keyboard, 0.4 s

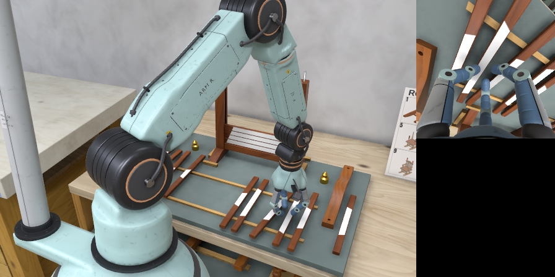R 203 738 862, 0 100 0, -88 1 47, 24, tips 0 -20 146, 17 10 146, -18 10 146. Base. Camera 787, -1 50 87, 100 3 0

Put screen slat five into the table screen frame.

> d9 f3 s4 thumb 0 -1 0
